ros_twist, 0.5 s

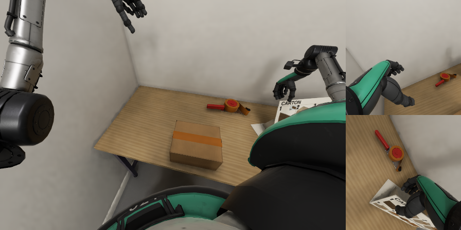R 286 -748 1076, -51 2 -86, 82 -27 -50, 46, tips 15 16 124, 21 76 125, 4 78 125, -13 78 121, -27 80 109. L 588 -116 1392, -6 -50 -86, -74 60 -29, 85, tips 15 3 124, 21 -97 125, 4 -97 125, -12 -97 122, -27 -96 106. Base. Camera 75 -31 1476, 61 -26 -75, -39 -92 0

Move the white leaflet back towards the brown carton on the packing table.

right_twist: {linear: {x: -0.044, y: -0.008, z: -0.061}, angular: {x: 0.00, y: 0.00, z: 0.00}}
right_gripper: {position: 0.031}
right_thumb: {thumb_x: 0.001, thumb_y: 0.022, thumb_z: -0.003}
right_index: {index_x: 0.000, index_y: -0.011, index_z: -0.001}
right_middle: {middle_x: 0.000, middle_y: -0.009, middle_z: -0.001}
right_ring: {ring_x: 0.000, ring_y: -0.007, ring_z: 0.000}
right_little: {little_x: 0.000, little_y: -0.010, little_z: 0.000}
left_twist: {linear: {x: 0.000, y: 0.000, z: 0.000}, angular: {x: 0.00, y: 0.00, z: 0.00}}
left_gripper: {position: 0.085}
left_thumb: {thumb_x: 0.000, thumb_y: 0.000, thumb_z: 0.000}
left_index: {index_x: 0.000, index_y: 0.000, index_z: 0.000}
left_middle: {middle_x: 0.000, middle_y: 0.000, middle_z: 0.000}
left_ring: {ring_x: 0.000, ring_y: 0.000, ring_z: 0.000}
left_little: {little_x: 0.000, little_y: 0.000, little_z: 0.000}
cmd_vel: {linear: {x: 0.000, y: 0.000}, angular: {z: 0.000}}
